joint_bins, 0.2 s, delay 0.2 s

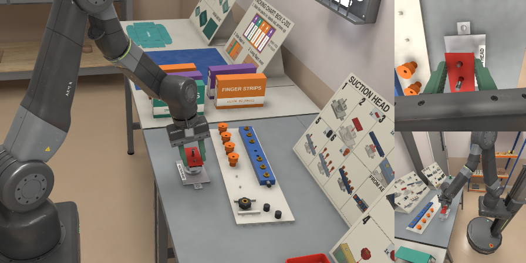R joints -33 36 101 -11 33 -48, 503 178 66, 21 0 -98, -98 0 -21, 42. Torso joints 476. Base. Camera 226 -861 809, 22 83 -52, 97 -24 4

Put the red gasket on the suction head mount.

128 129 128 130 128 126 131 128 128 128 128
